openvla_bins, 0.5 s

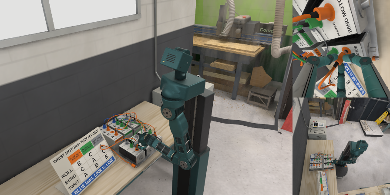R -65 363 1690, -49 54 68, -14 73 -67, 17, tips 0 -19 151, 11 6 150, -16 9 151. Base. Camera 1252, -2 -88 -48

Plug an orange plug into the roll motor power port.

130 129 129 128 128 128 3 128 128 128 128 128 128 128 128 128 128 128 128
